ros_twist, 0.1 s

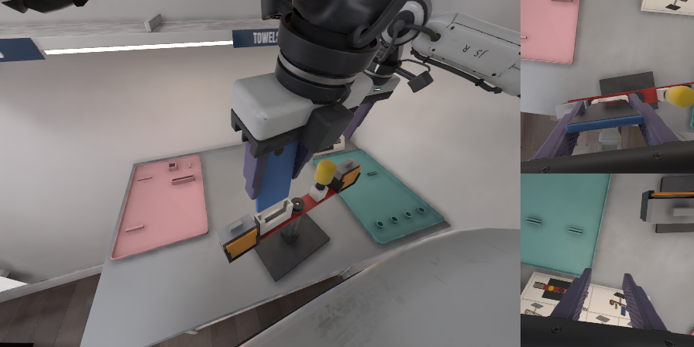R 441 -427 1082, 17 -1 -99, 4 100 0, 51. L 311 -136 1154, 24 3 -97, 13 -99 0, 71. Base. Head -25 45. Camera 144 -34 1362, 64 -30 -71, -42 -91 0

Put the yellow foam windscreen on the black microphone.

right_twist: {linear: {x: 0.000, y: 0.000, z: 0.000}, angular: {x: 0.00, y: 0.00, z: 0.00}}
right_gripper: {position: 0.051}
left_twist: {linear: {x: 0.000, y: 0.000, z: 0.000}, angular: {x: 0.00, y: 0.00, z: 0.00}}
left_gripper: {position: 0.061}
cmd_vel: {linear: {x: 0.000, y: 0.000}, angular: {z: 0.00}}
head: {pan: 0.00, tilt: 0.00}
